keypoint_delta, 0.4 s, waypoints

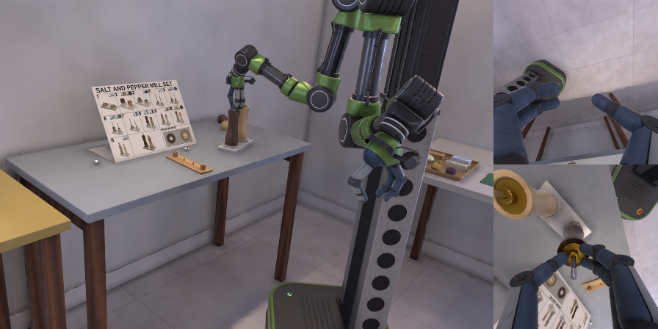R -14 413 1812, 1 100 -1, 48 -2 -88, 17, tips 0 -20 144, 12 14 146, -12 14 146. L 310 372 851, 0 100 0, -87 0 -48, 42, tips 0 30 129, 12 -29 131, -12 -29 131. Base. Camera 605, 3 35 94, 100 -9 0

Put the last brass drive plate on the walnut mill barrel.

R500501501495499509505499490t500496501i500509500m500509500 L500500500496500498504500502t500500500i500500500m500500500 B500500500
